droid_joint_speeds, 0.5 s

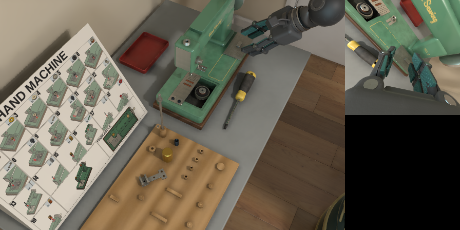R joints 142 21 22 126 51 40 96, 741 -185 115, 67 -9 -74, 23 -92 33, 44. Torso joints 530. Base. Camera 727 605 840, 17 -54 -82, -96 -29 -1

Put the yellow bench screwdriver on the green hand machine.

[0.14, -0.41, -0.24, -0.17, 1.15, -0.65, -1.42, 0.56, 0.000, 0.000, 0.000, 0.000]
